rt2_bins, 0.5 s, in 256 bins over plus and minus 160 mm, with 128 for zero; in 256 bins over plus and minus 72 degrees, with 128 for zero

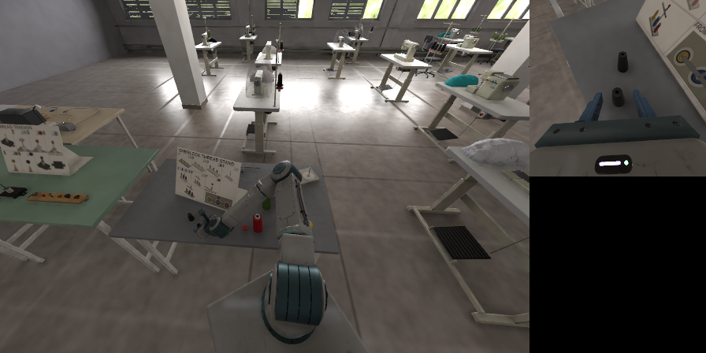R 571 190 52, 66 39 -64, 51 -86 0, 56. Base. Head -27 44. Camera -3 113 867, 64 -33 -70, -46 -89 0

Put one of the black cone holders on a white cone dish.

0 140 135 113 128 128 129 126 128 128 128 128 128
